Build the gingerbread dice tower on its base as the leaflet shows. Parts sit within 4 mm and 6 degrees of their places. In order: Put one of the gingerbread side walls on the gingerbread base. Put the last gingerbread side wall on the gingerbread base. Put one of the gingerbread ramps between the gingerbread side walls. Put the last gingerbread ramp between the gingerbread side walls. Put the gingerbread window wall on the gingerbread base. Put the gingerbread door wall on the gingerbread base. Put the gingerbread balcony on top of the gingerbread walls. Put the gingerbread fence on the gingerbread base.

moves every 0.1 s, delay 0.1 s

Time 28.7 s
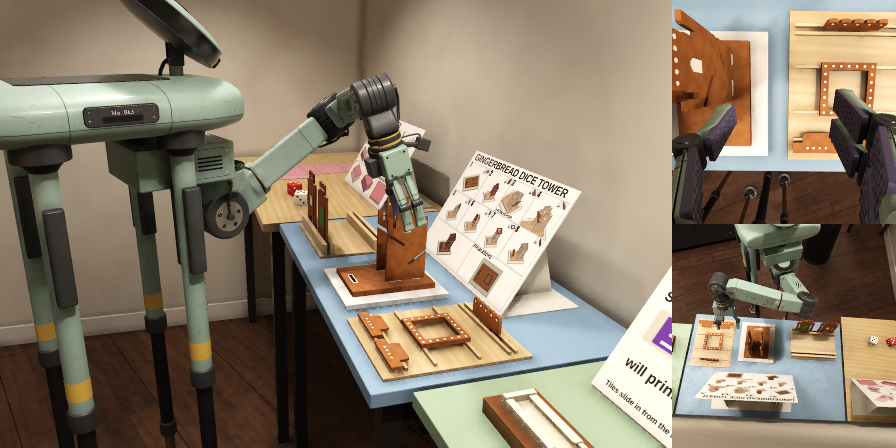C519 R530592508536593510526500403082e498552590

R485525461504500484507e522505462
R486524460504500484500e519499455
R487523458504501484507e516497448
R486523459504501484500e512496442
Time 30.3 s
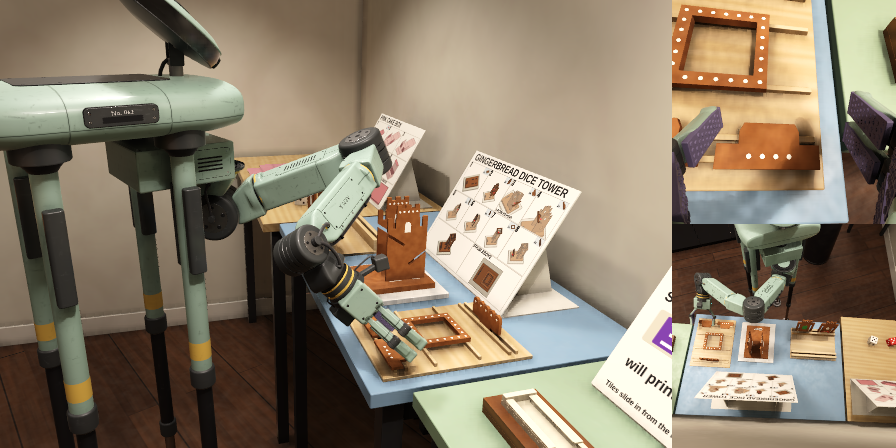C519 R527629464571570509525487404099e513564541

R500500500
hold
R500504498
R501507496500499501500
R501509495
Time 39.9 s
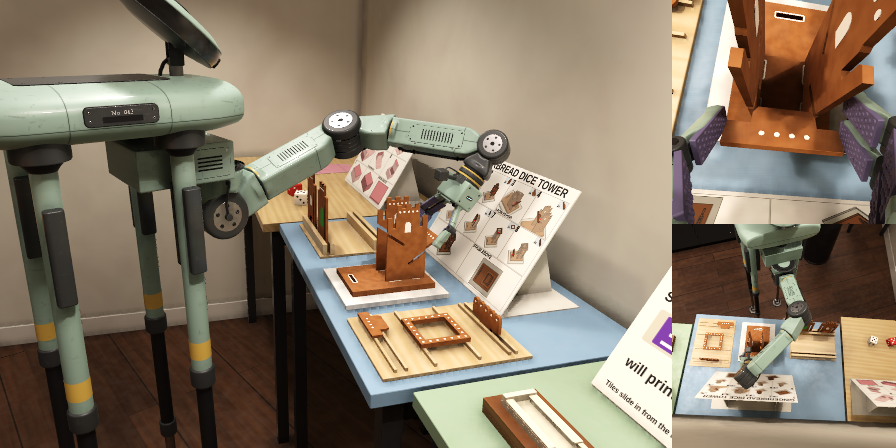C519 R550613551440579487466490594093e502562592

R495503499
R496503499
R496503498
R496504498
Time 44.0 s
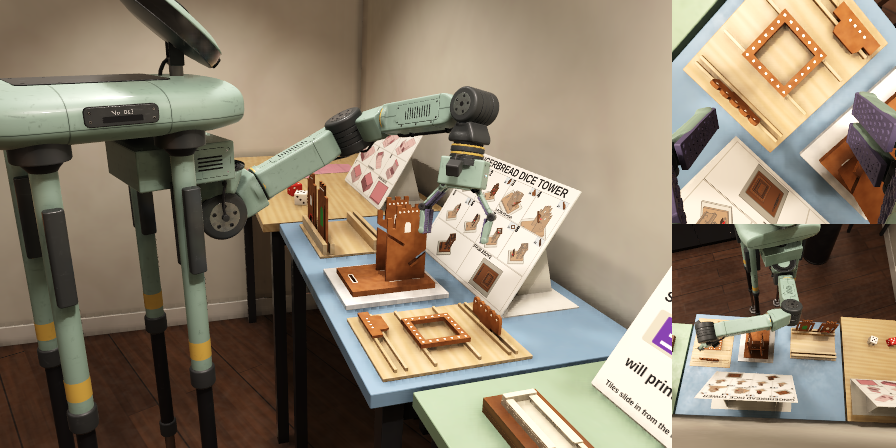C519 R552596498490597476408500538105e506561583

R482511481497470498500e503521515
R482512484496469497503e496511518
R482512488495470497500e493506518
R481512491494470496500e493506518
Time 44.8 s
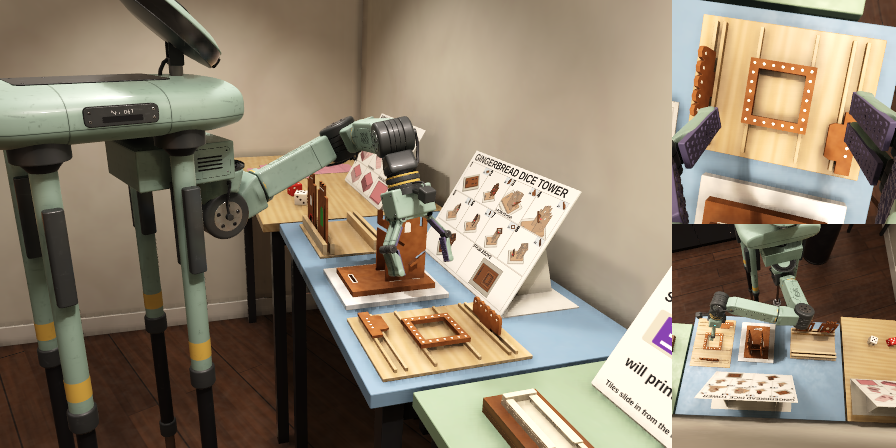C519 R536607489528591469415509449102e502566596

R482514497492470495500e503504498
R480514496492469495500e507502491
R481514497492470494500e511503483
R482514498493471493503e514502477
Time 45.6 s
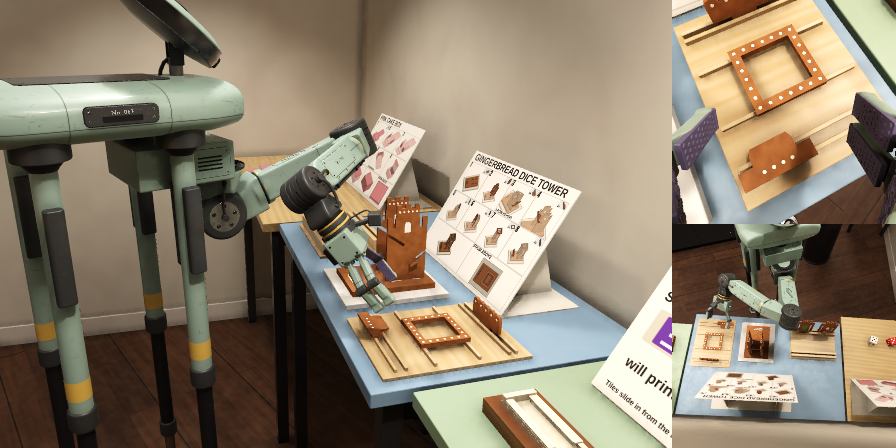C519 R520619488568572492488500401105e509562577

R484513505495475483500
R485513506495477482500
R488513506496482484500
R490513504497487488500e499497452
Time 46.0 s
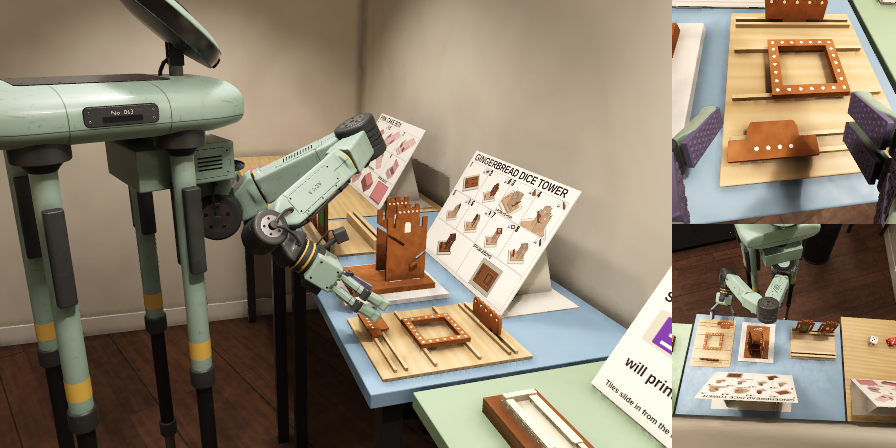C519 R514625490584552512520490402100e512559551

R494512502499492494500e497495470
R497510501e499500485
R499506500
hold
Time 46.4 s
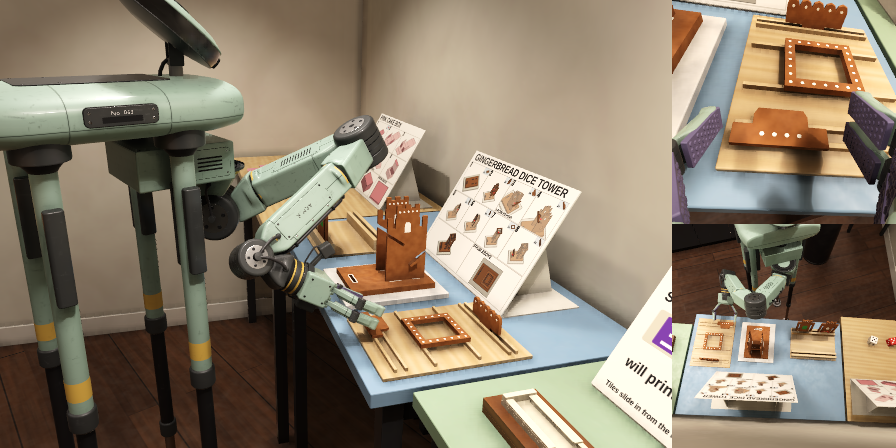C519 R512629491586548517526488404100e511558542

R500501500
hold
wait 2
R502504501
R504508501
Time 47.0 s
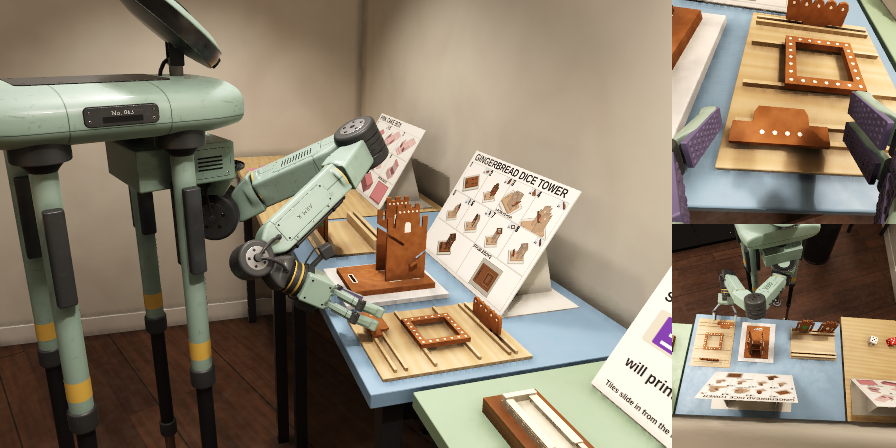C519 R512630491586548517526488404100e511559542

R505510502500501500500
R505510502
R505509502
R505506501
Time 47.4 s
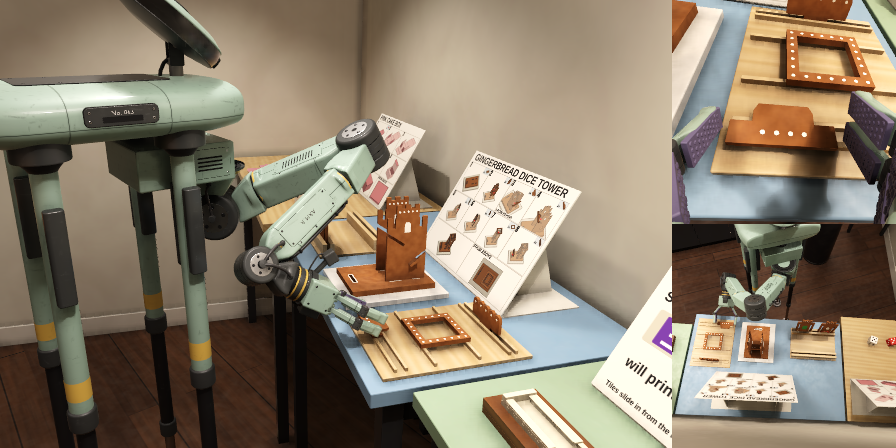C519 R515634492586548517525488404100e512561543

hold
hold
R500500500500500500486
hold
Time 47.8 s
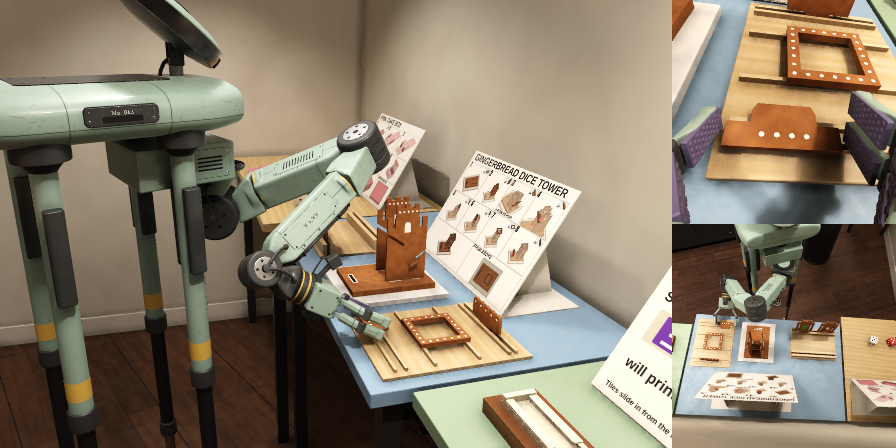C519 R516635492586548517525488404100e512561543

hold
hold
hold
hold
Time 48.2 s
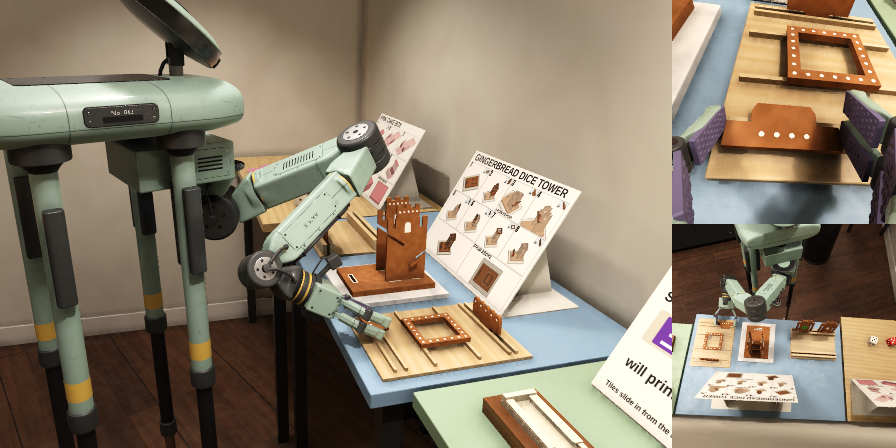C519 R516635492586548517525488404093e512561543

R500500500500500500490
hold
hold
hold
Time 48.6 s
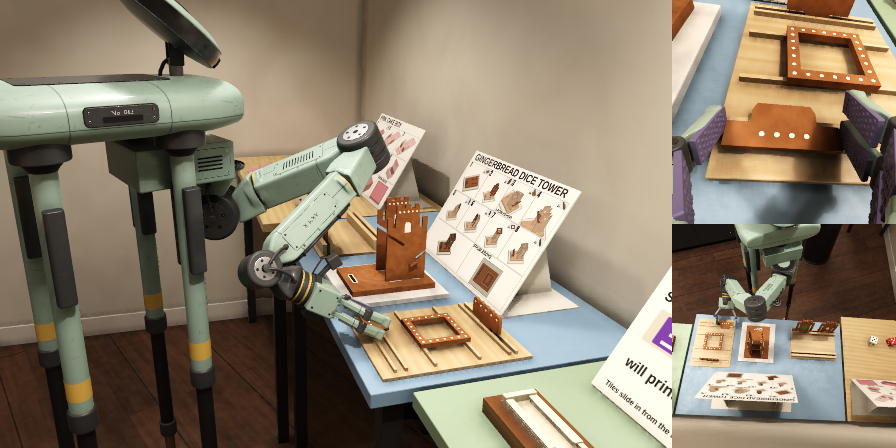C519 R516635492586548517525488404093e512561543

Re496493497
Re490481493
Re486474491
Re486478492
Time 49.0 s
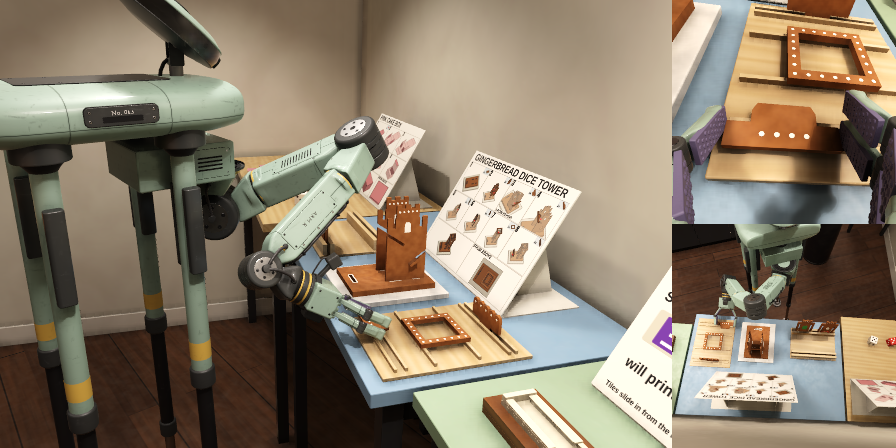C519 R516635492586548517525488404093e509554540

hold
hold
hold
R500493500
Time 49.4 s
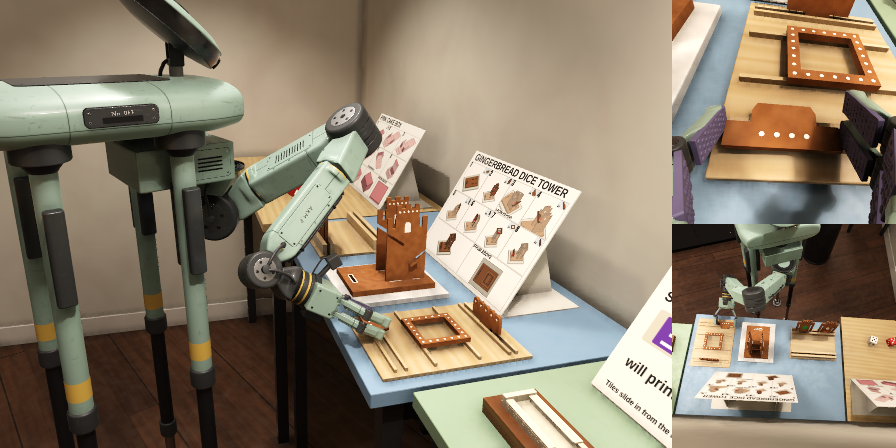C519 R516635492586548517525488404093e507552540

R499484501500500501500e499495513
R500475506499500504500e501496533
R502469513498500508500e502502554
R504466522496499513500e503514574
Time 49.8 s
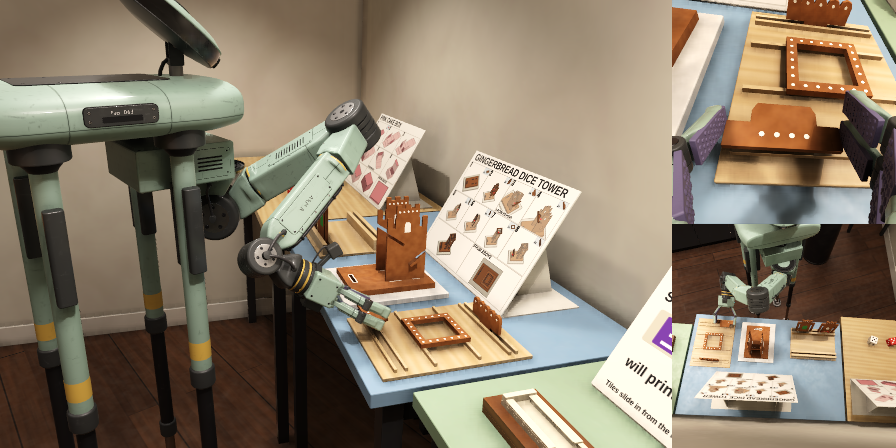C519 R516627494584553516526488404093e507551554

R505464529495499517500e495517583
R506463532495500518500e485515580
R505465533495500518500e480517569
R503472536496499515500e480520558
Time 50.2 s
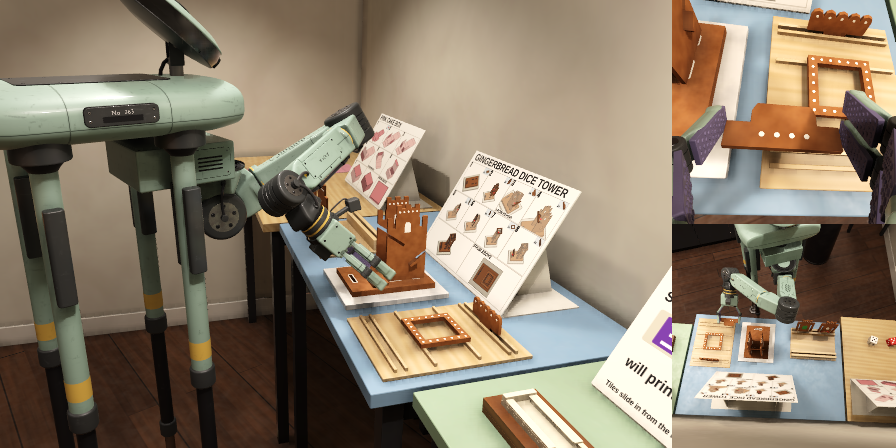C519 R517611506567573511528489405093e502558588

R501479540497499512500e477518551
R499485545497500510500e464509551
R498489547498500509500e459508550
R496490548499500508500e456509546
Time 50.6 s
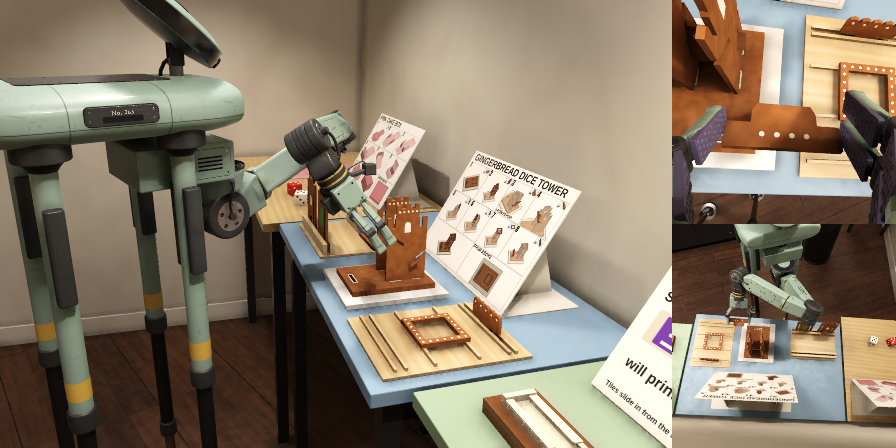C519 R518602524553584507530489405093e489564611

R496491546498499507500e452506540
R499495535499499505500e462503527
R503499523500500504500
R507503512
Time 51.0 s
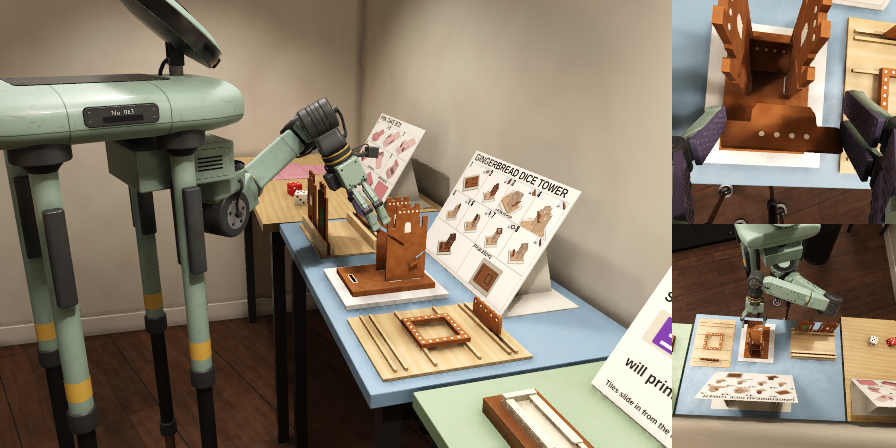C519 R517599541545589505531490406093e473567624

R508505506
R505504502
hold
hold
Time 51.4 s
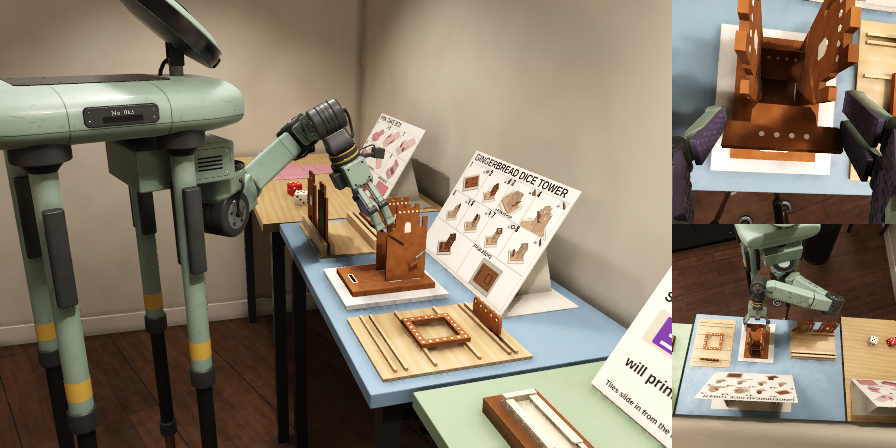C519 R520601544544590506532491406093e473569625

R500500500
R502501501500500499500
R504503501500500498500
R504504501
R504504501501500499500
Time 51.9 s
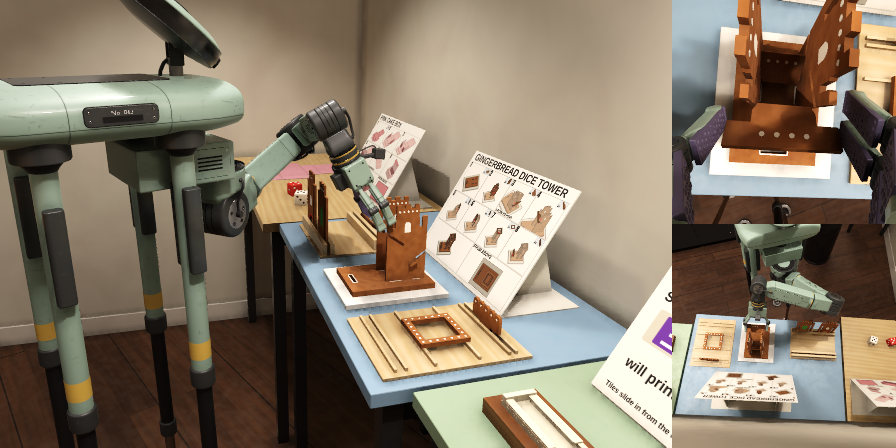C519 R521601544545589506531490406093e473570626

R504504501
R504503501
R505503501
R505503501
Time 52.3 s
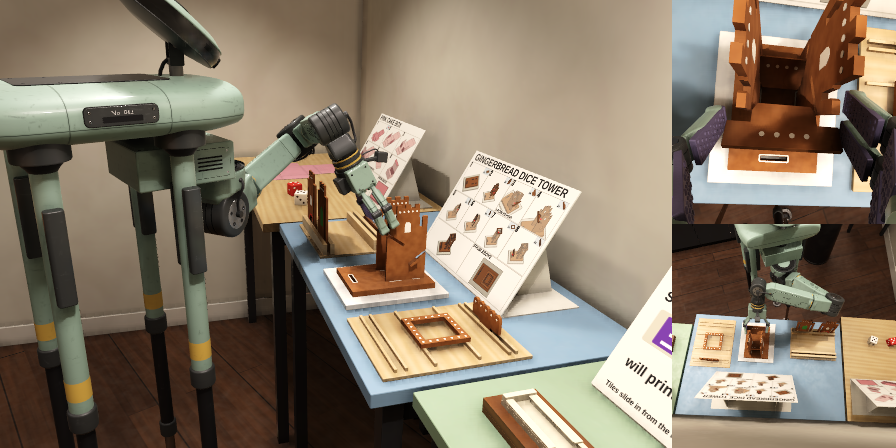C519 R522603544546589507531491405093e473570626

R503502501
R503502501
R504502502
R504501502
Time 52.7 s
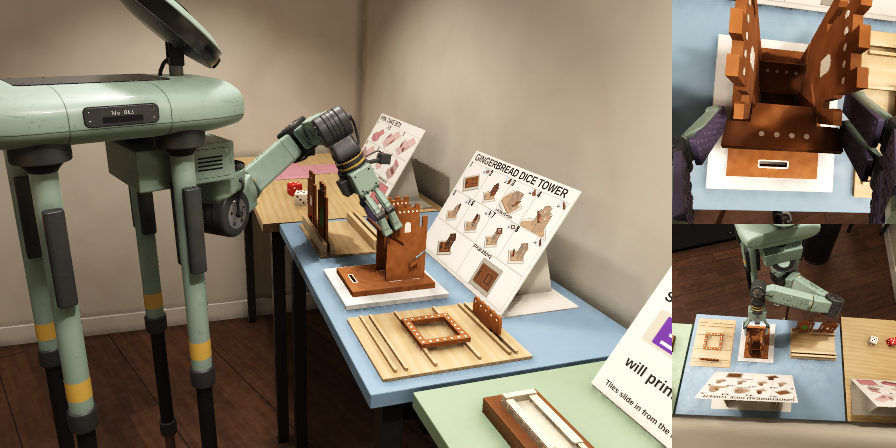C519 R524604545546589507531491405093e474571626

R504501502
R504503502
R504504502
R504504501
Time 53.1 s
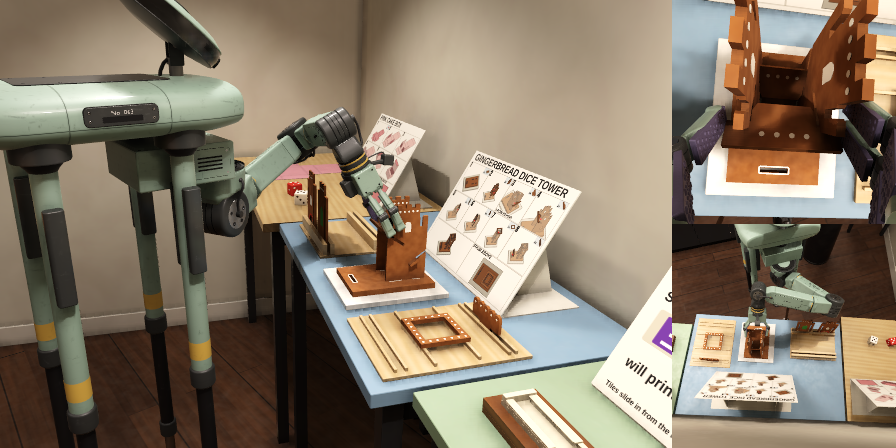C519 R526605546546589507531491405093e474572626

R504504501
R505504501
R505503502
R505503501
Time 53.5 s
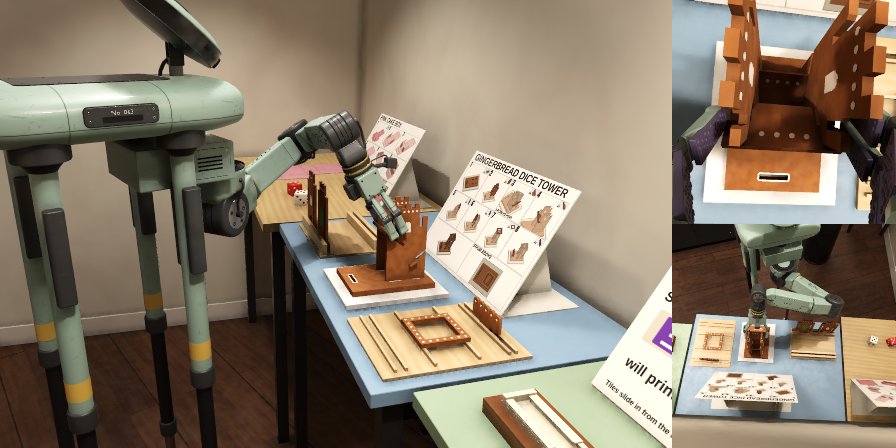C519 R528607546546589507531491406093e474573626

R503502501
hold
R500500500
hold
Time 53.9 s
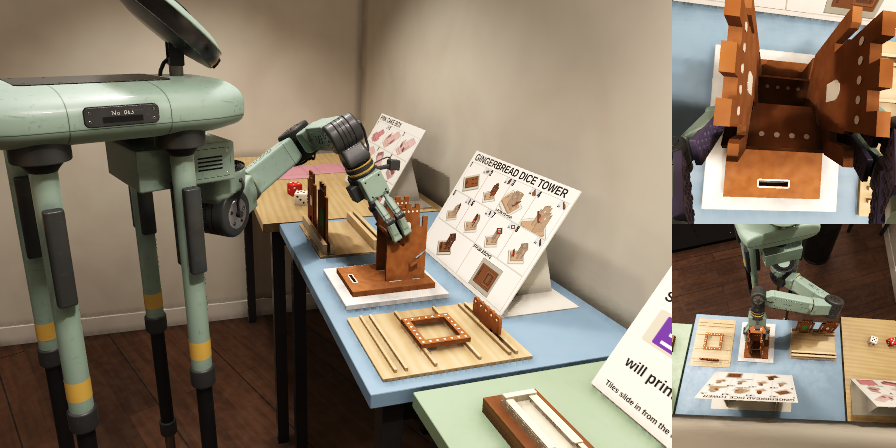C519 R529608547546589507531491406093e474573626

hold
R500500500500500500514
R500500500500500500511
hold
hold
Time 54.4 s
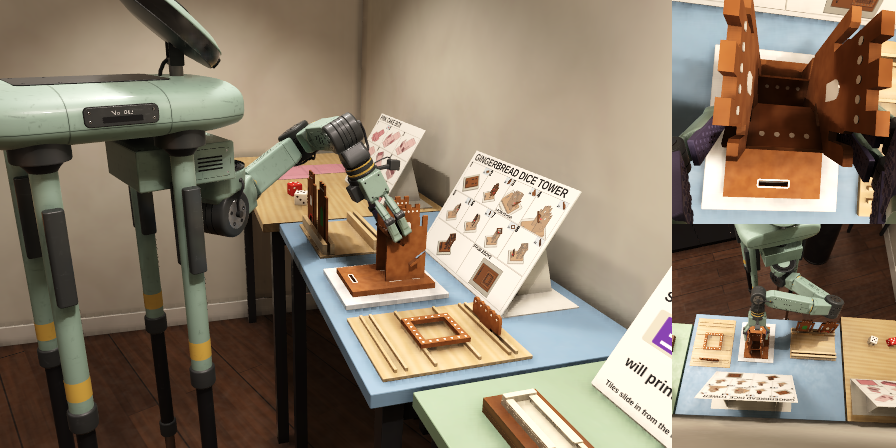C519 R529608547546589507531491405100e474573626

hold
hold
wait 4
R495496498
R488490496
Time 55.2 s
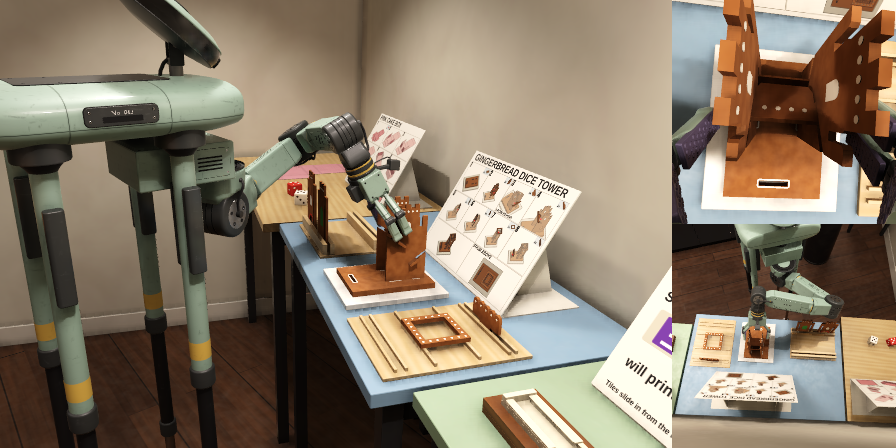C519 R528607546546589507531491405104e474573626

R480484493
R474480493500501500493e497490498
R472479502501507502500e486495506
R471479515502514505481e467497515
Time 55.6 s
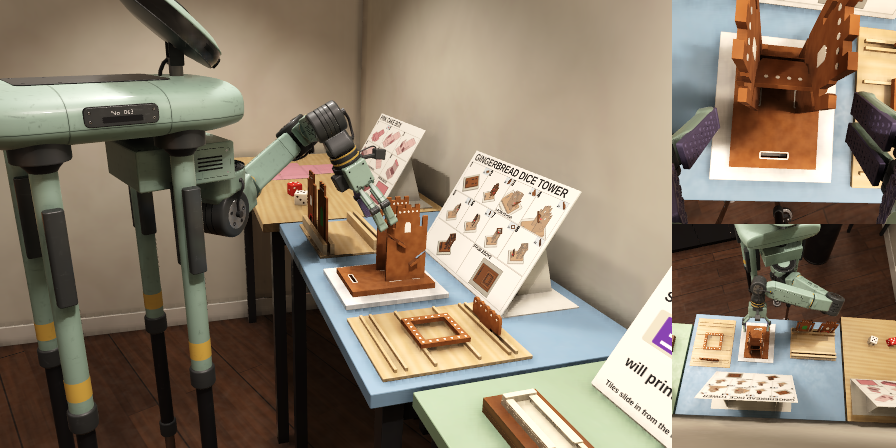C519 R518599545546589505527492404099e471569627

R470480528503521507500e448501522
R471483536504526508481e439506522
R472485538504529509500e439508518
R473487538504529509483e444507512
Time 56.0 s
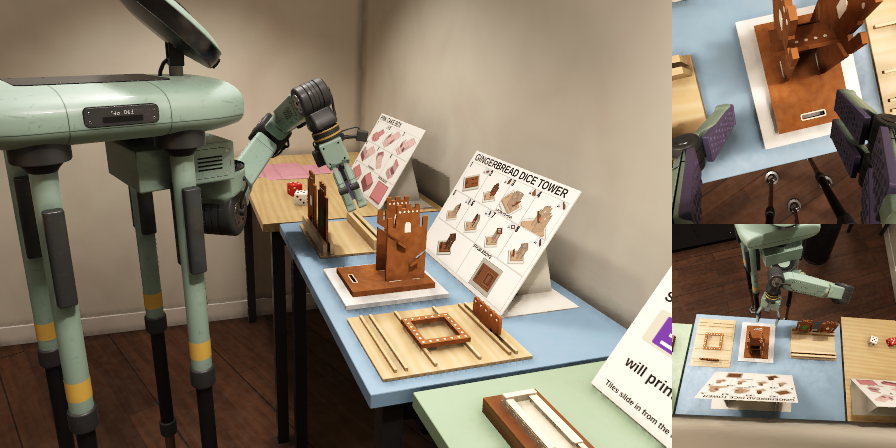C519 R505591559536593495491498400074e446571636

R478490538505529507500e451505506
R483494538505529506492e459504502
R487496539505530506500e463500499
R490498538505530506490e468494496
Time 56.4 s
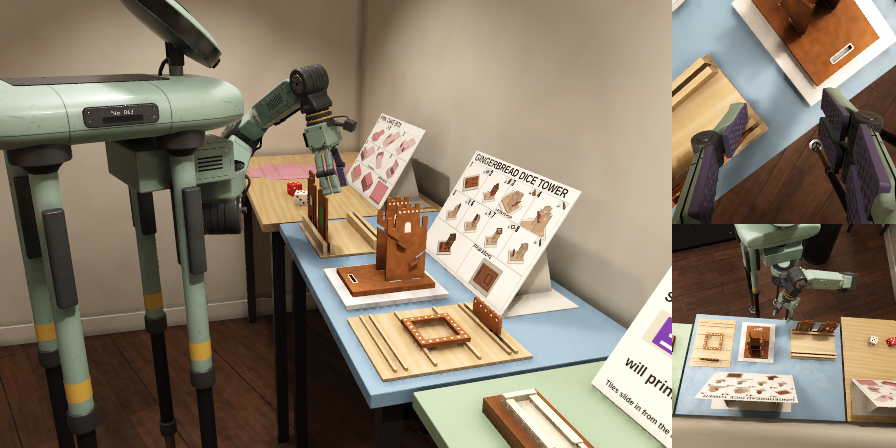C519 R498588576523597489448502414058e427573638

R490499537505530505500e471493495
R488500537506530505490e474490493
R488500536506530505500e477487492
R489500534505529505493e480485491
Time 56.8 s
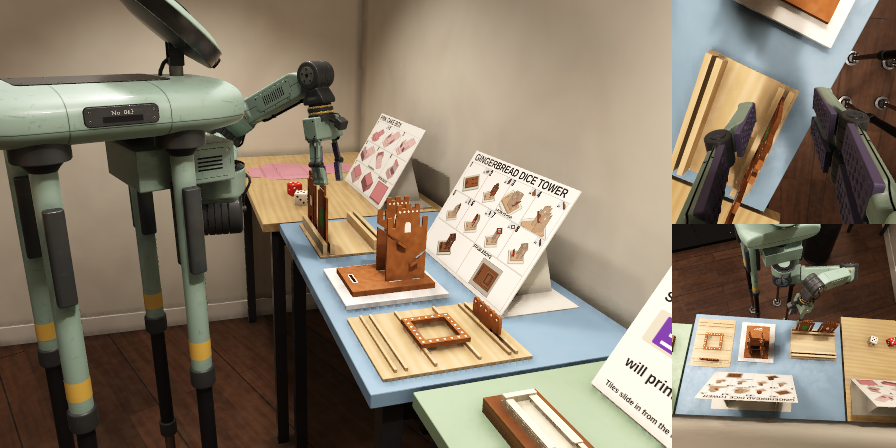C519 R493588592511599488416503446045e416569636

R491501532505526504500e483484490
R494501528504521503500e487486491
R495502519503512502500e490490493
R497504510e491494495
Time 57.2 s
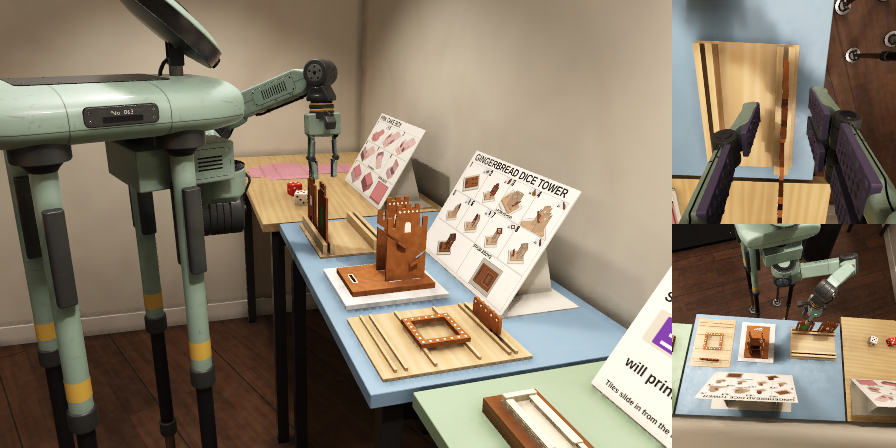C519 R490588604503600491403500474041e409564632

R499503504501501500500e495496497
hold
R500500500
hold
R500501499500499500490
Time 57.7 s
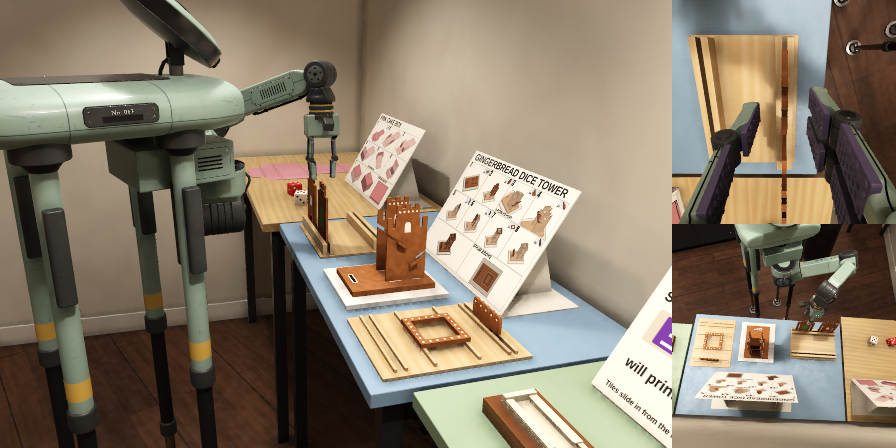C519 R490589605503600492403500475041e408563631

R500506497
R500514496500499500486
R500526498
R501535500500500500493
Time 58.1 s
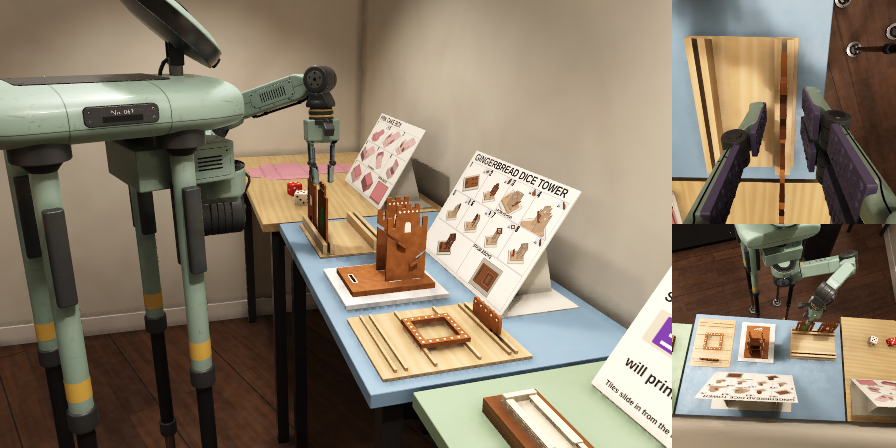C519 R490595604502600492404500474027e407566632

R501537500
R499534500
R499523500
R499512500
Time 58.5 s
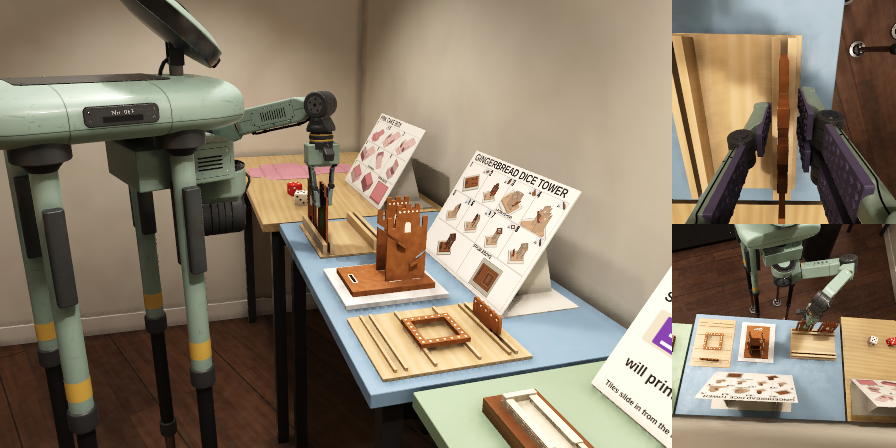C519 R490609604502600492403500474023e405574635

R499504500
hold
R500500500
R500500500500500500478
hold
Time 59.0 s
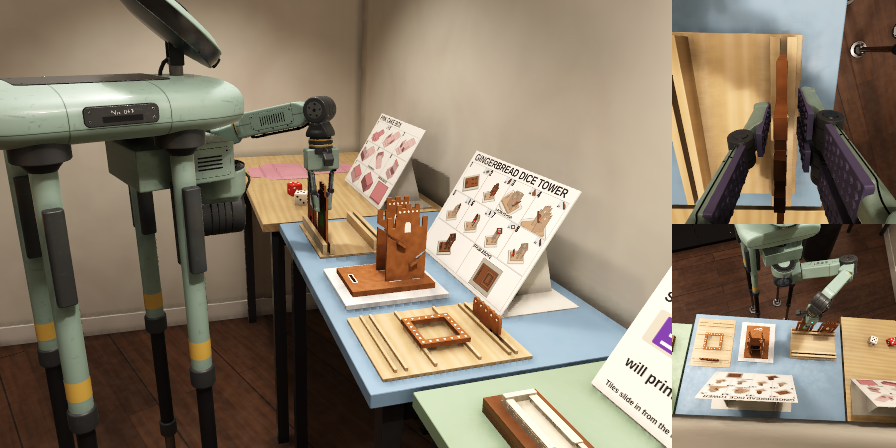C519 R490611604503600492403500474023e405574635

hold
hold
hold
hold
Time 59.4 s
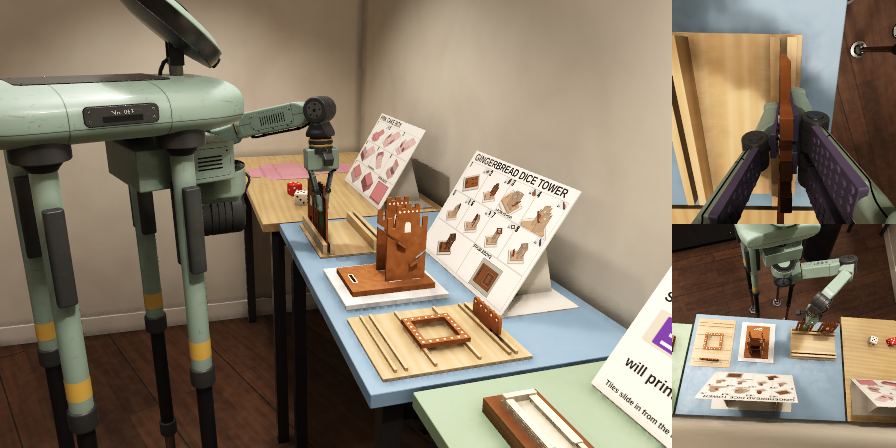C519 R490611604503600492403500474006e405574635

hold
hold
hold
hold
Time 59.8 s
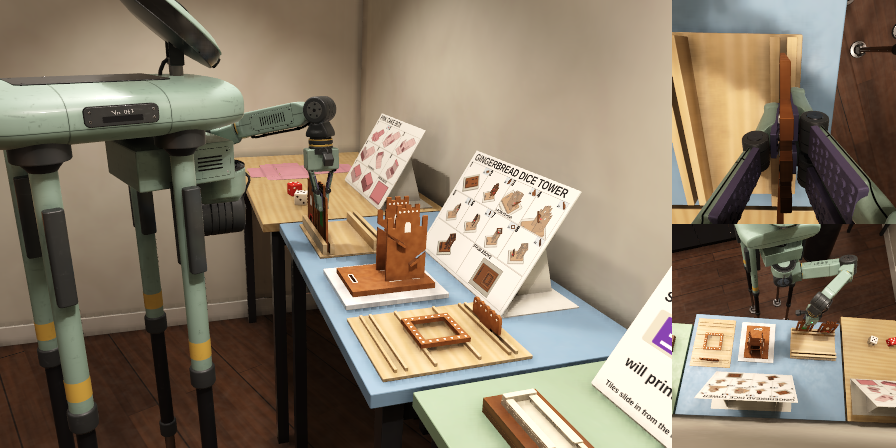C519 R490611604503600492403500474005e405574635

R500492500e499494498
R499483499e500488496
R500472500
R502464501
